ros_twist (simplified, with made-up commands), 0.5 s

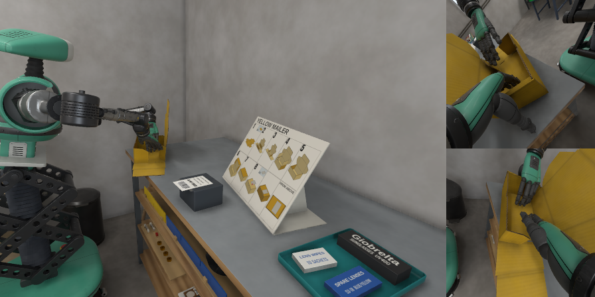R 447 -171 825, -15 4 -99, 71 70 -7, 30, tips 56 104 74, 27 143 96, 5 154 102, -18 144 98, -40 123 85. L 547 51 798, 1 1 -100, 32 95 1, 96, tips 15 12 123, 21 -106 124, 4 -106 125, -13 -107 122, -27 -101 104. Base. Camera 114 -1310 1224, 54 79 -29, 83 -56 4

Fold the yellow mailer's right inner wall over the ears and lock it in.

right_twist: {linear: {x: -0.047, y: -0.099, z: -0.011}, angular: {x: 0.07, y: -0.24, z: 0.37}}
right_gripper: {position: 0.030}
right_thumb: {thumb_x: 0.000, thumb_y: 0.000, thumb_z: 0.000}
right_index: {index_x: 0.000, index_y: 0.000, index_z: 0.000}
right_middle: {middle_x: 0.000, middle_y: 0.000, middle_z: 0.000}
right_ring: {ring_x: 0.000, ring_y: 0.000, ring_z: 0.000}
right_little: {little_x: 0.000, little_y: 0.000, little_z: 0.000}
left_twist: {linear: {x: 0.000, y: 0.000, z: 0.000}, angular: {x: 0.00, y: 0.00, z: 0.00}}
left_gripper: {position: 0.096}
left_thumb: {thumb_x: 0.000, thumb_y: 0.000, thumb_z: 0.000}
left_index: {index_x: 0.000, index_y: 0.000, index_z: 0.000}
left_middle: {middle_x: 0.000, middle_y: 0.000, middle_z: 0.000}
left_ring: {ring_x: 0.000, ring_y: 0.000, ring_z: 0.000}
left_little: {little_x: 0.000, little_y: 0.000, little_z: 0.000}
cmd_vel: {linear: {x: 0.000, y: 0.000}, angular: {z: 0.000}}
